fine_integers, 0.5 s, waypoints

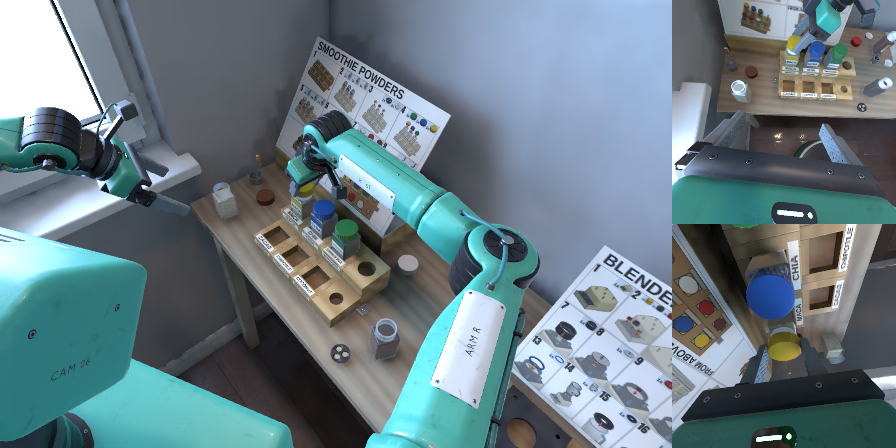R 699 89 955, 20 35 -91, -87 49 -1, 47. L 490 262 1066, 50 -37 -79, -60 -80 0, 110. Base. Camera 64 -219 1624, 62 22 -75, 36 -93 2
69937,8877,95486,-13986,23845,2890,4683,49024,26158,106648,26461,-8739,9163,11000,0,0,0

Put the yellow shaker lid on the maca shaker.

69957,8887,94667,-13820,23955,2885,4392,49027,26154,106646,26469,-8747,9162,11000,0,7,7
